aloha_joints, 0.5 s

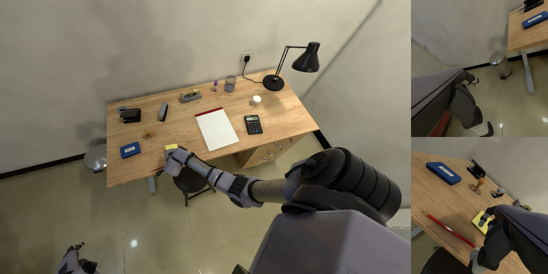R joints 11 -4 72 152 53 -137, 530 -175 39, 0 0 -100, 85 -53 0, 34, tips 16 12 113, 24 80 113, 5 44 74, -11 40 66, -27 38 60. L joints 5 12 87 13 -55 -1, 513 354 112, 0 0 -100, -100 0 0, 96, tips 15 12 123, 26 -105 124, 5 -106 125, -16 -106 122, -40 -102 103. Torso joints 565. Base. Head -54 63. Camera 197 -51 928, 27 -37 -89, -81 -58 0
[0.085, 0.216, 1.523, 0.223, -0.963, -0.012, 1.00, 0.015, 0.012, 0.123, 0.026, -0.105, 0.124, 0.005, -0.106, 0.125, -0.016, -0.106, 0.122, -0.040, -0.102, 0.103, 0.191, -0.072, 1.258, 2.646, 0.932, -2.395, 0.36, 0.016, 0.012, 0.113, 0.024, 0.080, 0.113, 0.005, 0.044, 0.074, -0.011, 0.040, 0.066, -0.027, 0.038, 0.060, 0.565, 0.000, 0.000, 0.000, -0.948, 1.099]

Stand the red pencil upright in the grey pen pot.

[0.085, 0.216, 1.523, 0.223, -0.963, -0.012, 1.00, 0.015, 0.012, 0.123, 0.026, -0.105, 0.124, 0.005, -0.106, 0.125, -0.016, -0.106, 0.122, -0.040, -0.102, 0.103, 0.201, -0.073, 1.205, 2.629, 0.895, -2.367, 0.23, 0.016, 0.020, 0.108, 0.023, 0.070, 0.109, 0.005, 0.044, 0.074, -0.011, 0.040, 0.067, -0.027, 0.038, 0.060, 0.565, 0.000, 0.000, 0.000, -0.945, 1.099]
